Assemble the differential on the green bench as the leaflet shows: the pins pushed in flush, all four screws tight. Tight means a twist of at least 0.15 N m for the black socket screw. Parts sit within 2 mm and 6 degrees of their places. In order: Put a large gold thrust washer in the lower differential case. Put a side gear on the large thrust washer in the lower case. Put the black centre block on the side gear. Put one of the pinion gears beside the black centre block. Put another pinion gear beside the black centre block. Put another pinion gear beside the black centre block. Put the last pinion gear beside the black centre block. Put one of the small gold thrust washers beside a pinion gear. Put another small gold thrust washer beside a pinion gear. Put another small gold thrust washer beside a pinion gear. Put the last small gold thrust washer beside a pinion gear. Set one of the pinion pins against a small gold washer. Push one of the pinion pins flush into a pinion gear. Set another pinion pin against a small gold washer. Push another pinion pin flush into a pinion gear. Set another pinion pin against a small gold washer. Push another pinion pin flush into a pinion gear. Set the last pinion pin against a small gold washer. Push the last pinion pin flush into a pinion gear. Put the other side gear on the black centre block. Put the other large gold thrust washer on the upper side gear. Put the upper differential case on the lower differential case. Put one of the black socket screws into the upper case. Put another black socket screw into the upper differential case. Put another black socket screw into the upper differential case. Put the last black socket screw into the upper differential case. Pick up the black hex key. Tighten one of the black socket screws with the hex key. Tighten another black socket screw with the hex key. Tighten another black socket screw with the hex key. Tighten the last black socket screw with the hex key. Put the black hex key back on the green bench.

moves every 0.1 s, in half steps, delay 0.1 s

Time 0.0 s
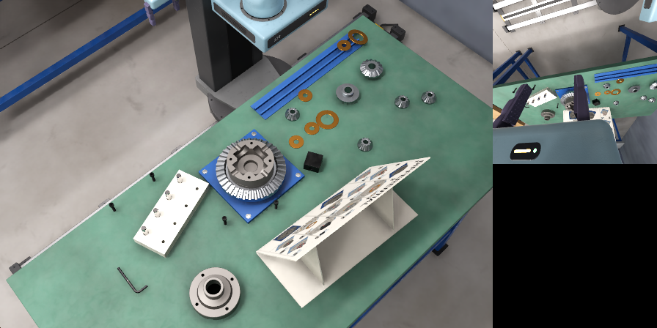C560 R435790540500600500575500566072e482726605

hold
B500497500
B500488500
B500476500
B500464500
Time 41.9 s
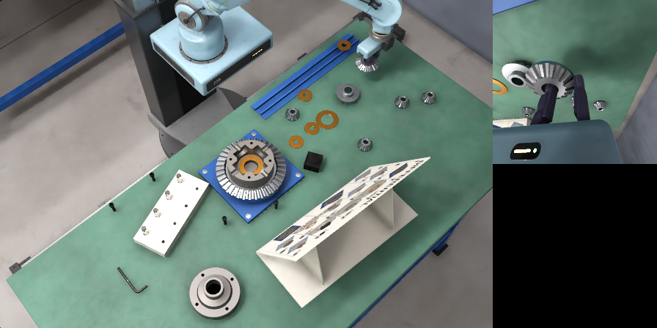C560 R582844537500600500575500566026e508754539

R466458472
R464458469
R462460463
R461468461
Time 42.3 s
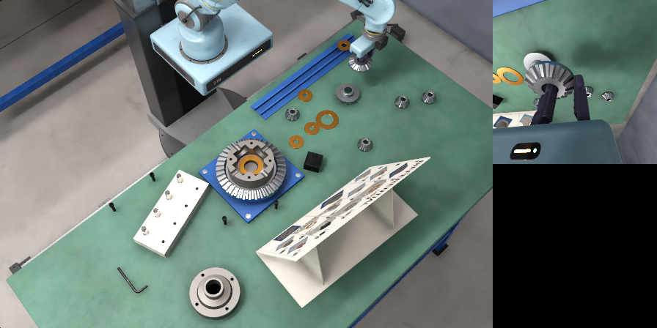C560 R574835531500600500575500566026e500748538

R461478457
R459482455
R457488453
R453490453
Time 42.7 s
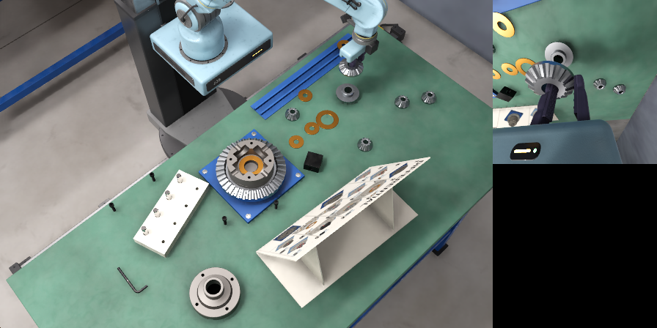C560 R566831523500600500575500566026e494745536

R453494451
R455496451
R455498451
R453496453
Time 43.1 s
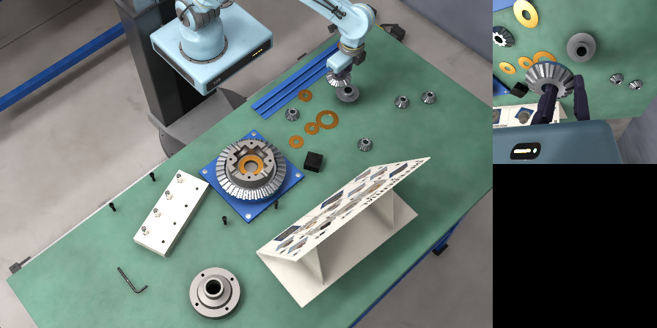C560 R555830511500600500575500566026e485742533

R451494454e465492484
R449494452
R451496452
R455498457
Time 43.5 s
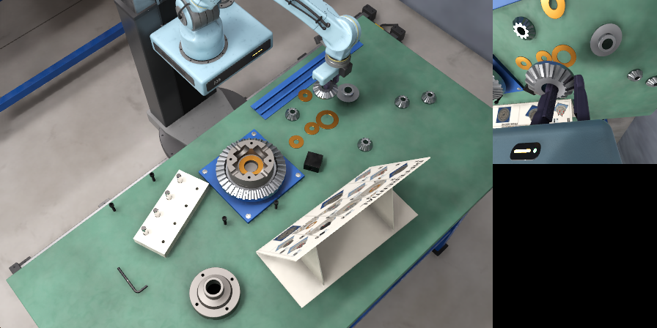C560 R544829500500600500575500566026e477740530

R455498459
R451498456
R453496457
R455496455
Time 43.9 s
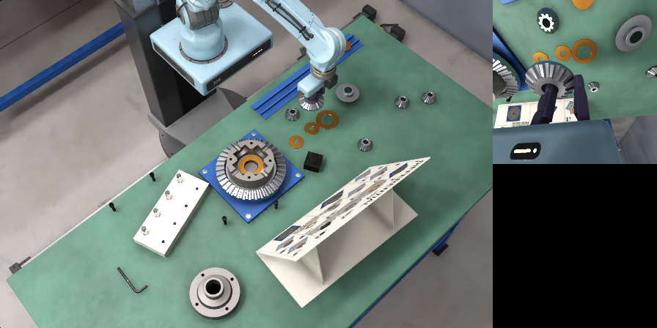C560 R535829492500600500575500567026e473739528

R455494453
R455494453
R453494455
R453496455
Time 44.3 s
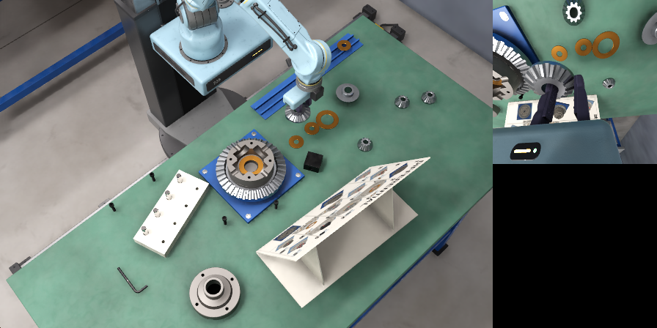C560 R523829480500600500575500566026e466739525

R455496455
R457496453
R457494451
R455494451
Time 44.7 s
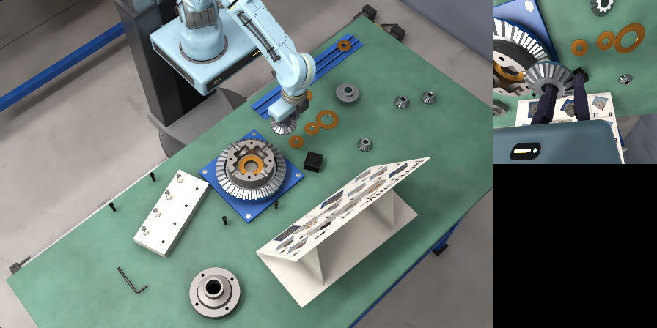C560 R515828471500600500575500566026e463740523

R455496455e473508480
R455498459
R457498459
R462500463
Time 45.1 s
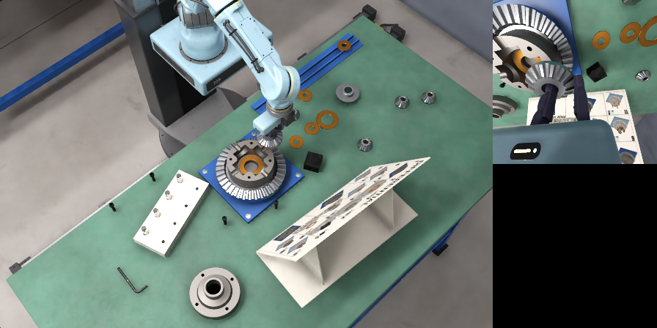C560 R503828460500600500575500566026e457742518

R468506468
R472514474
R475518478
R481518483
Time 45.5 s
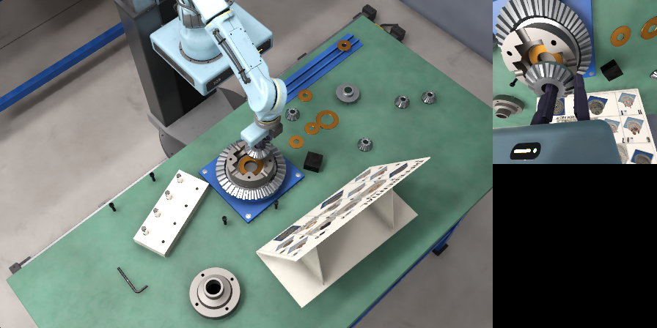C560 R496831453500600500575500567026e454745514

R487516487
R489512491
R490508493
R494504496
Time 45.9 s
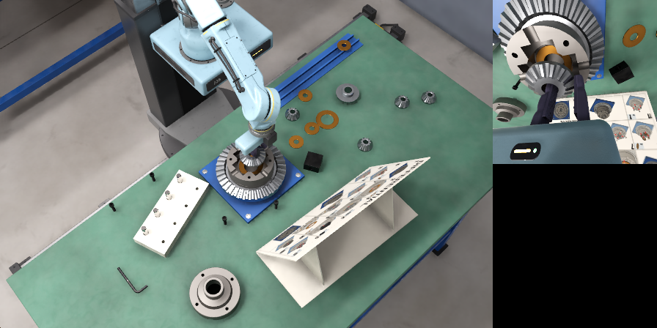C560 R493834451500600500575500566026e454746512

R496500498
hold
hold
hold
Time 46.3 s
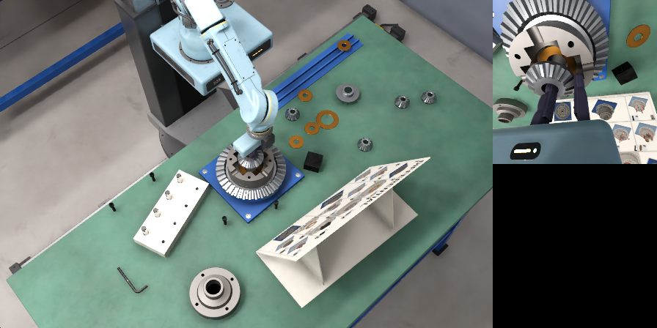C560 R493835450500600500575500566026e453746512

hold
R500500500
R500504498
R500508498
R500508498
R500508500
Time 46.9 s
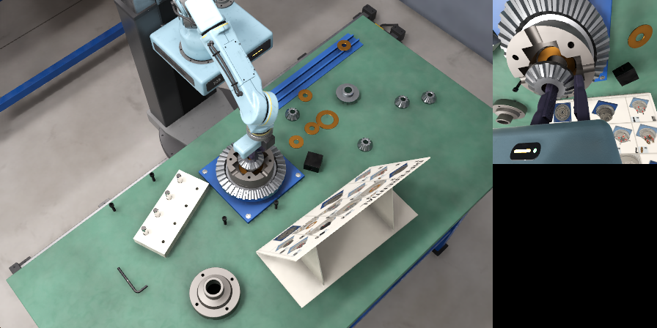C560 R493837450500600500575500566026e454747511

R500506498
R500506498
R500506500
R500506502
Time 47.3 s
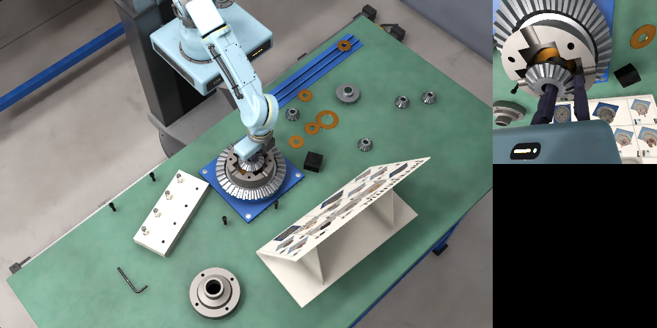C560 R493839450500600500575500566026e454748510

R500506500
R500498500
hold
hold
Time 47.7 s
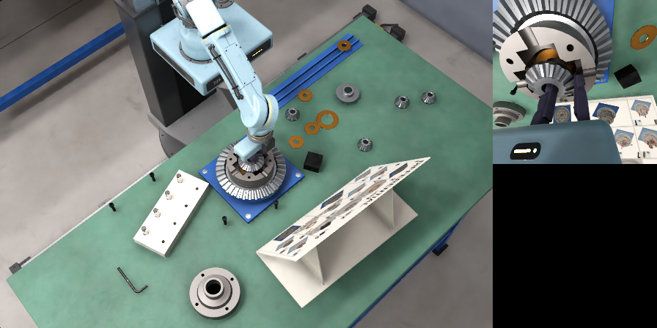C560 R493839450500600500575500566026e454748510

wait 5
R498498500
hold
R496498502
R496500502
R498502500
R500504500
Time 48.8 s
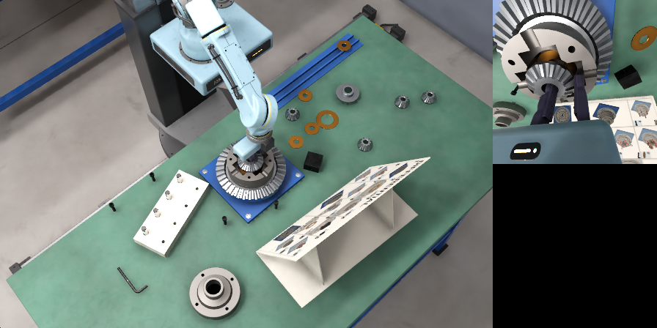C560 R492839450500600499575500566026e454748510

R500498500
hold
hold
hold
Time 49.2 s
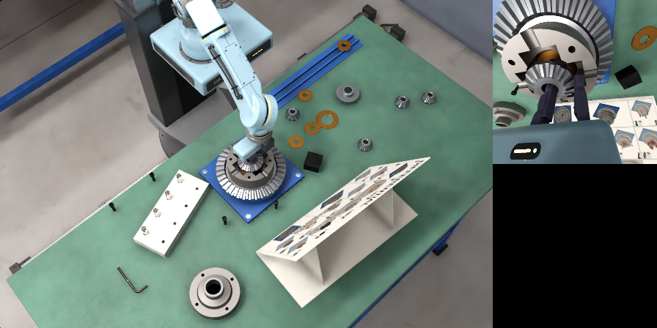C560 R492839450500600500575500566026e454748510

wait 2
R500496502
R500496504
R500494504
R502494504
hold
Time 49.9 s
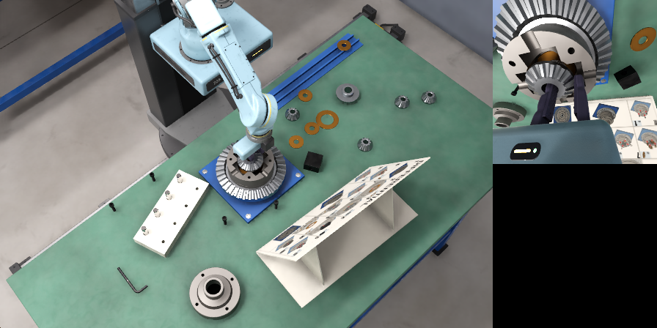C560 R492839450500600500575500566026e454748510

R500498500
hold
hold
hold
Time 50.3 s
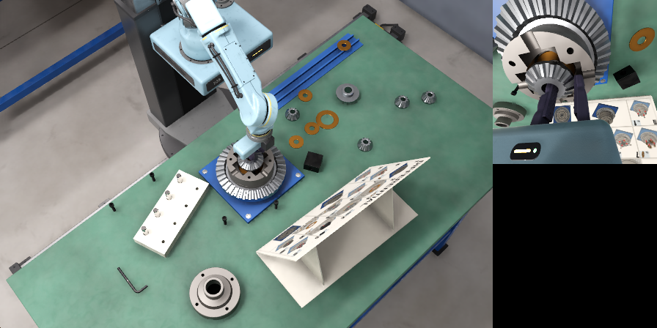C560 R492839451500600500575500566026e454747510

hold
R500500500
R502502498
R502502498
R500502500
R500498500
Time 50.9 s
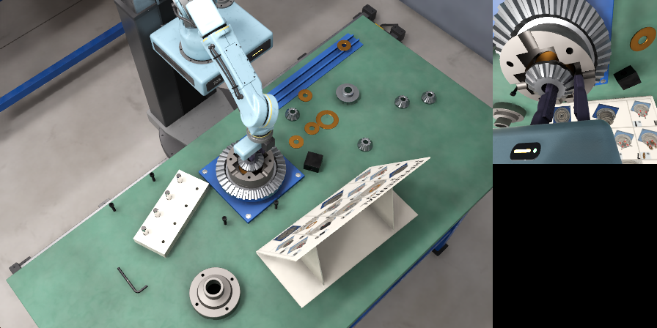C560 R493840451500600500575500566026e454748510

hold
hold
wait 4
R498500500
R498502500
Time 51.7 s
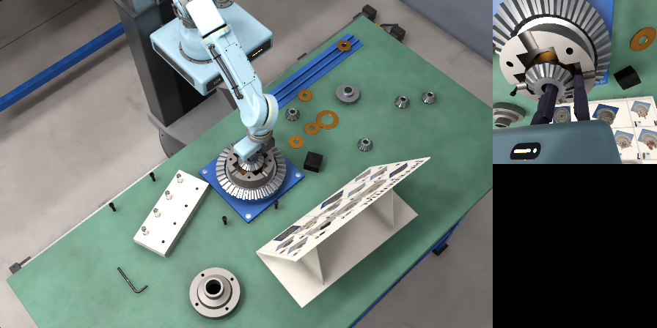C560 R493840451500600500575500566026e454748510

R500504502
R500504502
R500504500
R498506498
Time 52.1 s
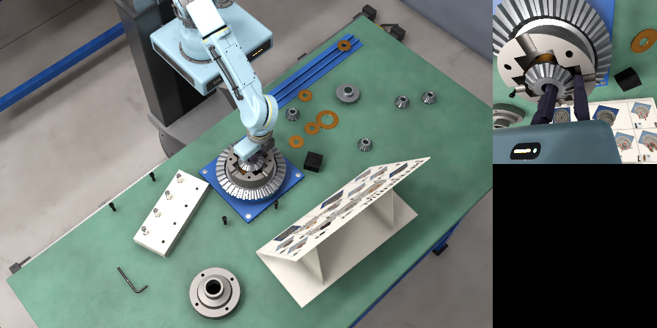C560 R493841451500600500575500566026e454748509

R498506500
R498506500
R500504500
R500502500
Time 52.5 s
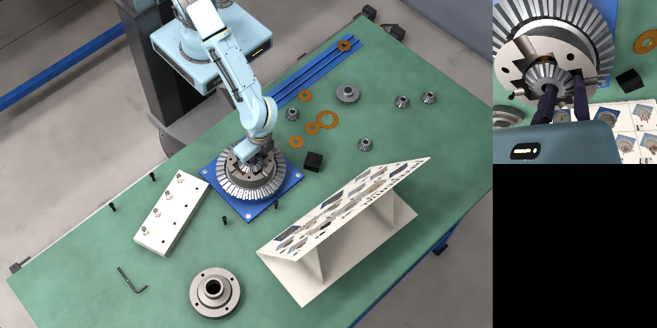C560 R492843451500600500575500566026e454749509

R500502500
R500502500
R500502500
R500502500
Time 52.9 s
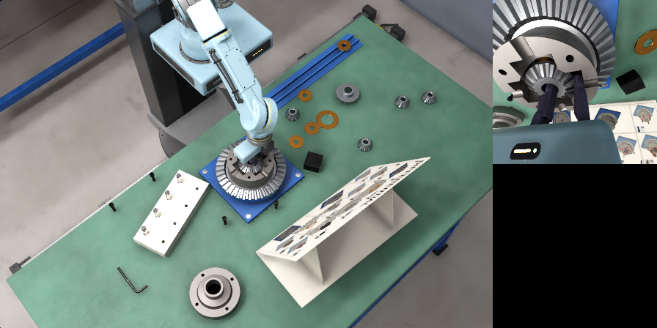C560 R492844451500600500575500566026e454749508

R500502502
R500502502
R500502500
R498502500
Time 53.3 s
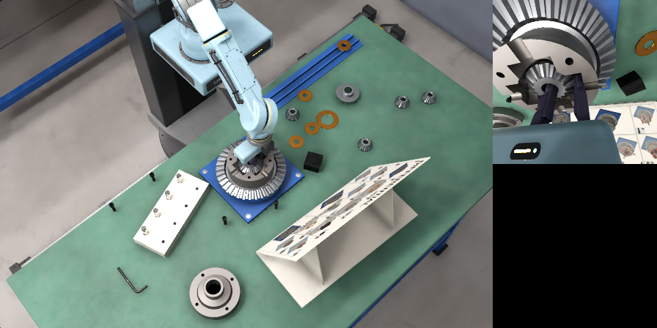C560 R492845451500600500575500566026e454749508

hold
R500498500
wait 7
R500500498
R500502498
hold
R500498500
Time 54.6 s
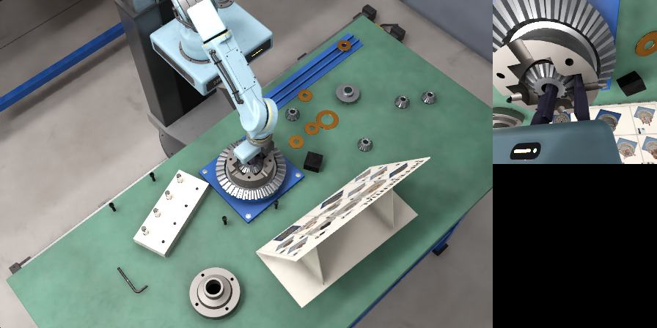C560 R492845451500600499575501566026e454749508

hold
hold
hold
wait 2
R500500498500500500514
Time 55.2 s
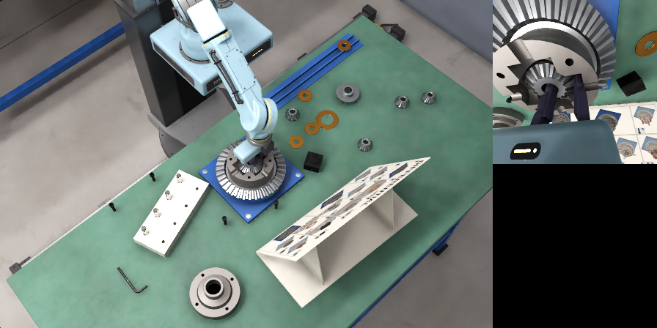C560 R492845451500600500575500566026e454749508

R500500498500500500504
hold
hold
hold
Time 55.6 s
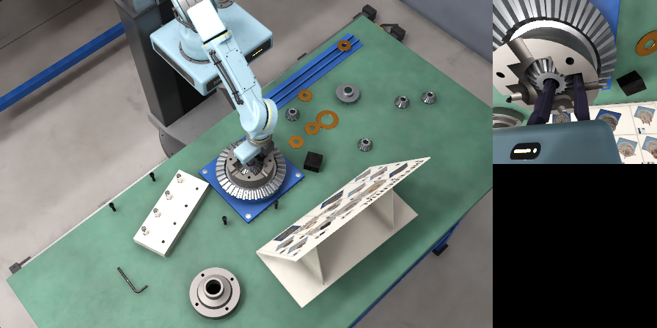C560 R492845451500600500575500566030e454750508

hold
R500498502
R500492502
R500486500
R498480500
R500474500
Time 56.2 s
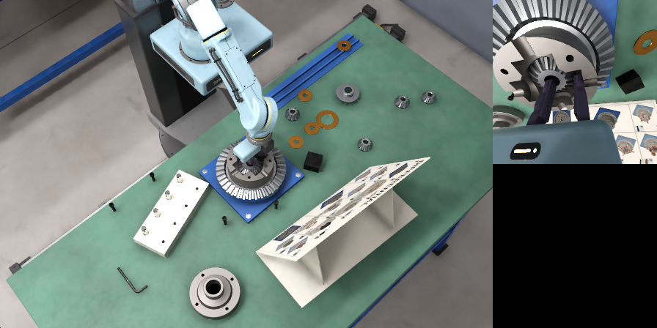C560 R492842451500600500575500566030e454749509

R500470500
R502472500
R500474498
R500480498
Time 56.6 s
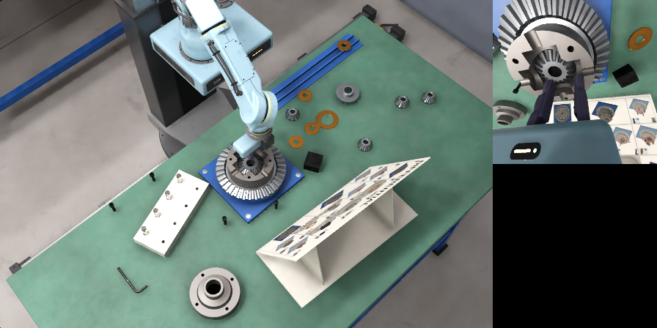C560 R492836451500600500575500566030e454747511

R500490500
R500496500
hold
hold
R508500503500496500505
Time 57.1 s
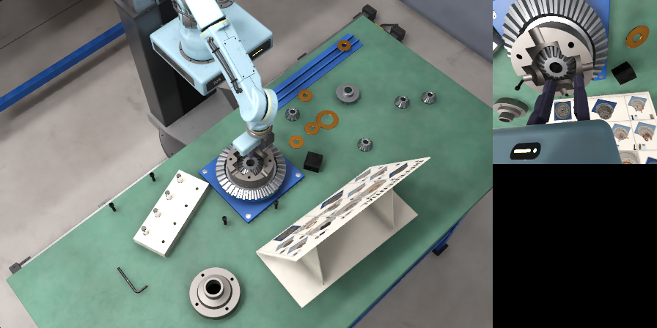C560 R492834451500600500575500566030e454746512

R518498505500494500507
R527496510500490500500
R535496514500486500506
R543494515500482500500
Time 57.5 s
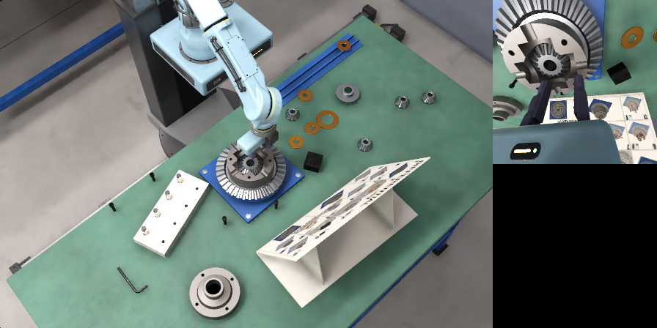C560 R497834452500600500571500571039e456746513

R551492516500480500506
R557496516500478500500
R559504516500478500503
R557516512500478500500
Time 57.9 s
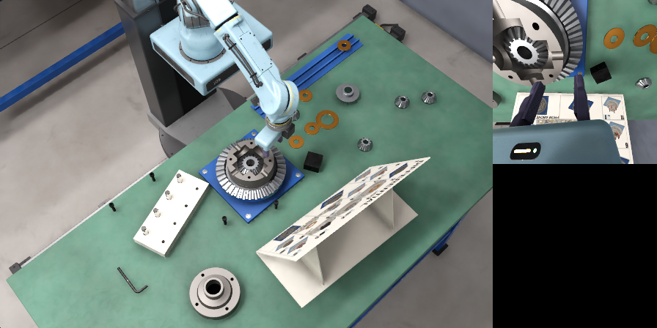C560 R508832456500600500559500581051e461747512

R558528508500480500500
R558534506500482500500
R554536506500482500500
R550534507500484500500
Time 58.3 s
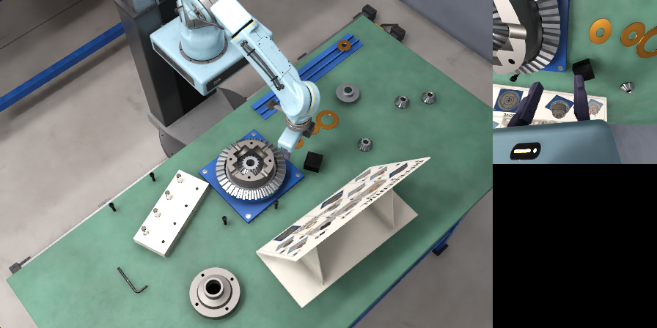C560 R521839457500600500546500589052e469753508

R548530507500484500505
R544530507500486500500
R538532505500488498500
R522536504500492498500
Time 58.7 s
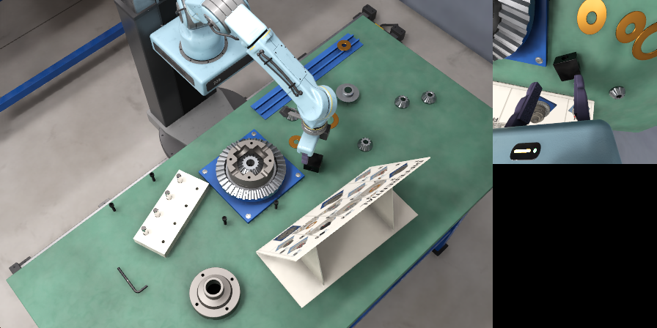C560 R531846459500600500535500594057e475759505

R508536501498498500497e505518484
R502528500
R500520500500500500500
R500510500
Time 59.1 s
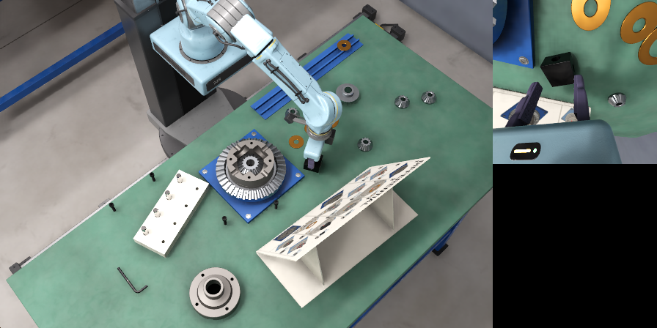C560 R533853459500600499533501594054e476762502

hold
hold
hold
R500502500
R498506500
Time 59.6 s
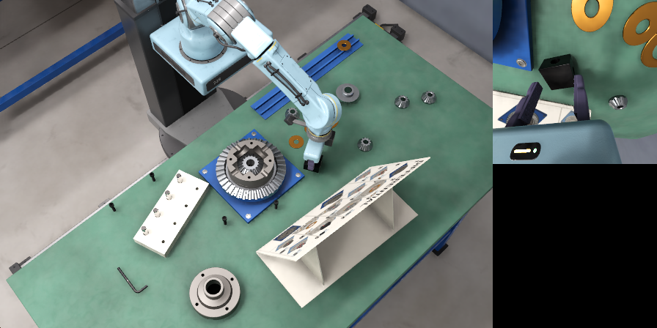C560 R533854459500600500533500594054e476762502

R498510500
R500510500
R502512500
R502512500
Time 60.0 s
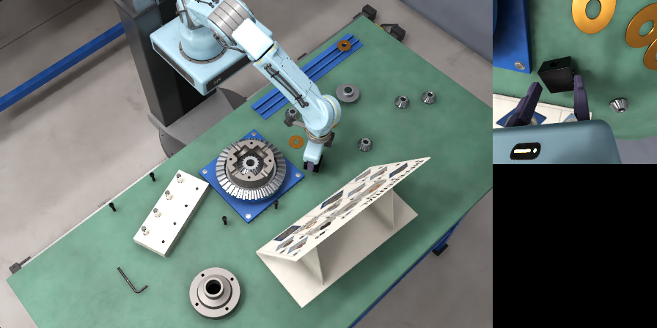C560 R533856459500600500533500594054e477763501

R500512500
R500512500
R500510500
R500508500
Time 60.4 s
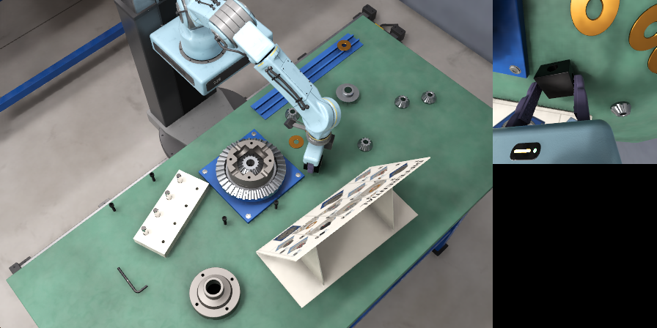C560 R533859459500600500533500594054e477765500

R500508500
R500506500
R500504500
hold
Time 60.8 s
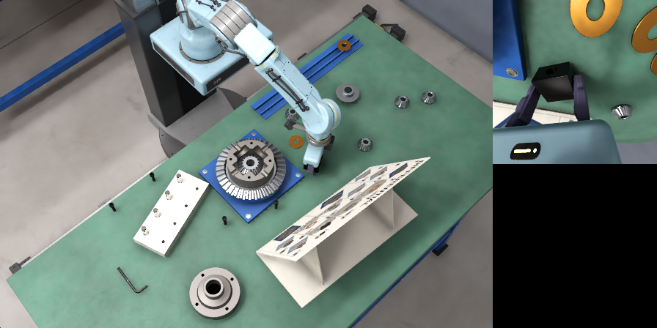C560 R533860459500600500533500594054e478765500

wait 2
R500500498500500500494
hold
R500500500
hold
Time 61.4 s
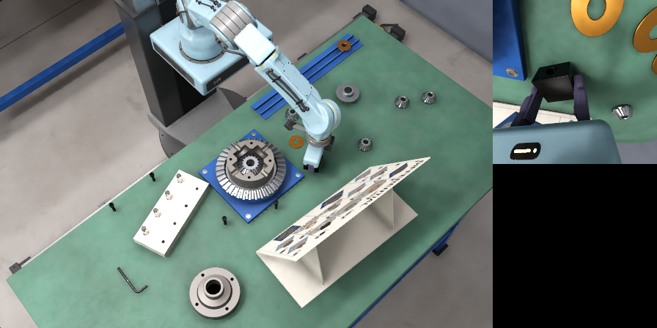C560 R533860459500600500533500594048e478765500

R500500500500500500490
hold
hold
hold
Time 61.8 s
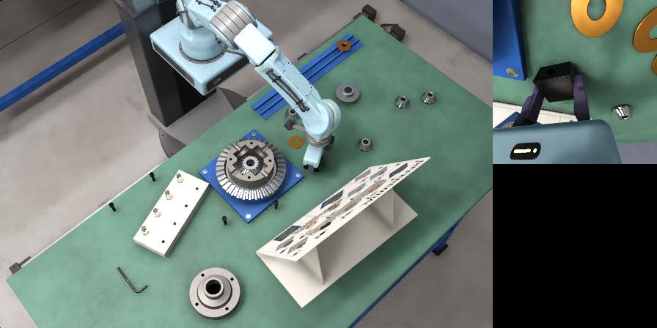C560 R533860459500600500533500594045e478765500

hold
R500500500500500500490
hold
hold
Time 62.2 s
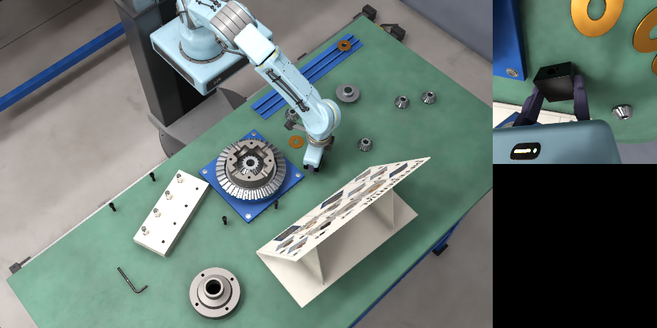C560 R533860459500600500533500594045e478765500

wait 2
R500494502
R500486502
R500476502500502500500
R502470502
R502462500
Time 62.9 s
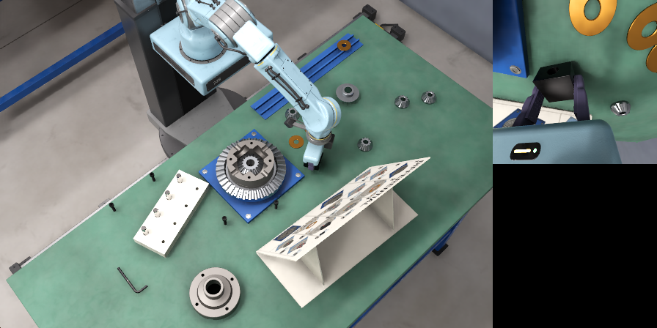C560 R533856459500600500534500594045e477763501

R502456498498502500500
R500450498498504500500
R498444500500504500500
R496438500500504500500
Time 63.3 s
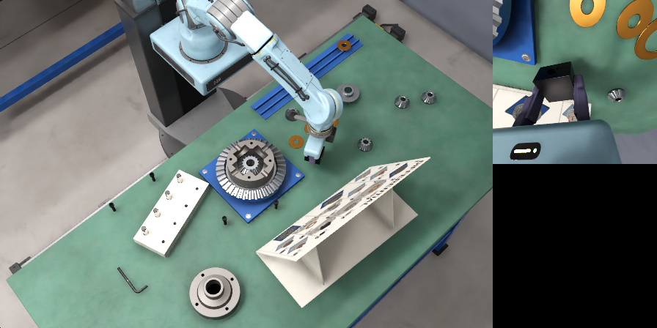C560 R533846459500600500536500593045e476759505

R494438500500504500500
R482446497500508500500
R467454490500512500500
R449470486500516500500
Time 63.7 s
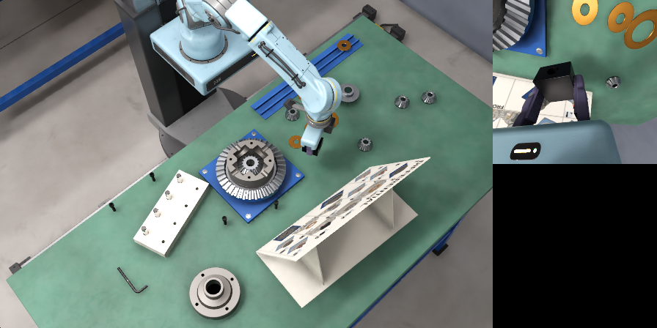C560 R530835458500600500540500591045e474754508

R439488488500518502500
R437496486500518502500
R439496482498516500500
R439496482498516500500
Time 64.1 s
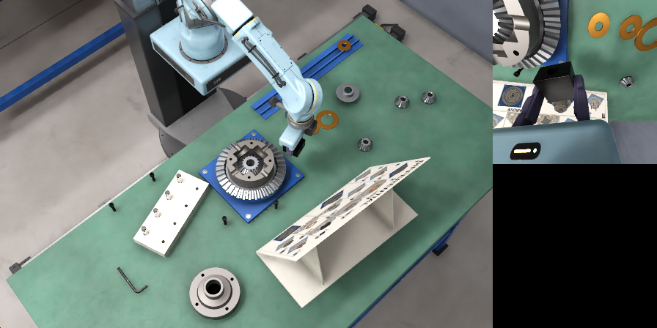C560 R516832455500600500553500585045e465749510

R437498484500518500500e464492501
R439498486500518500500
R441496484500518502500
R445496484500516502500
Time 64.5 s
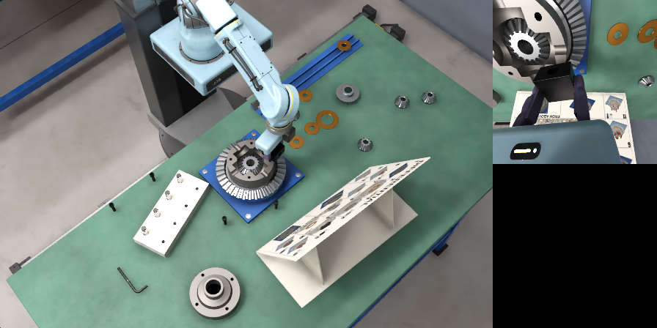C560 R502832451500600500564500576045e458747511

R447500482500514500500
R455506487500512500500
R465514492500512500500
R478520496500510502500
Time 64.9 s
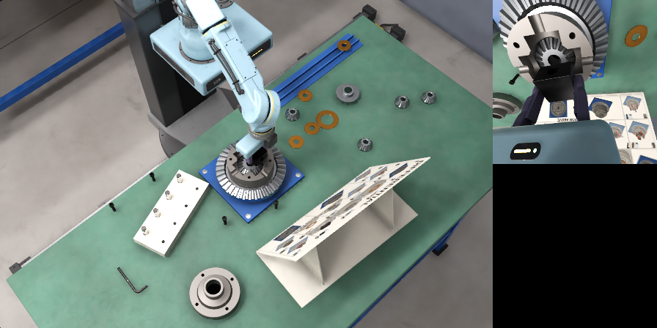C560 R493833449500600500571500570045e454747511

R486520497498506502500
R494516500498504500500
R494510500500504500500
R496504500
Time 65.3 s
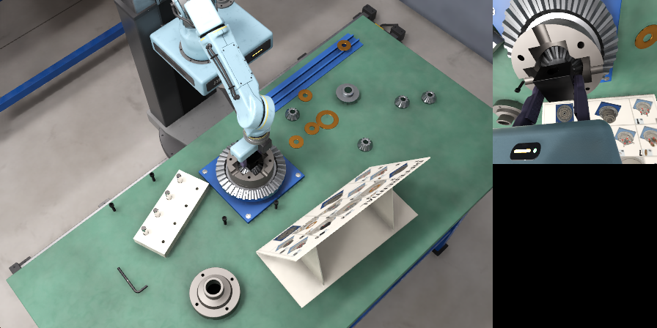C560 R490838448500600500575500567045e453748510

hold
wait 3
R500498500
R500502502
R502504502
